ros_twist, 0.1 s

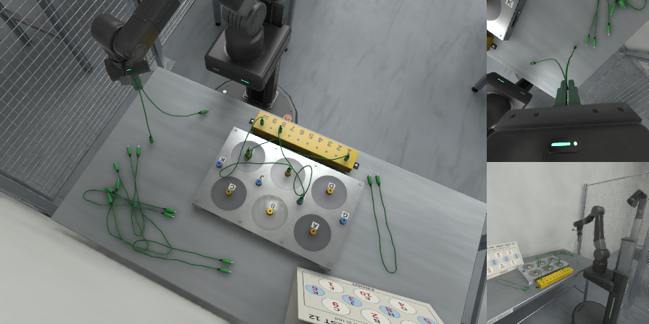R 491 -151 282, -1 1 -100, 71 -71 -1, 3. Base. Camera 909 418 1195, -34 -17 -93, -44 90 0

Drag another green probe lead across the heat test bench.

twist: {linear: {x: 0.126, y: -0.127, z: -0.149}, angular: {x: 0.00, y: 0.00, z: 0.00}}
gripper: {position: 0.000}
cmd_vel: {linear: {x: 0.000, y: 0.000}, angular: {z: 0.00}}
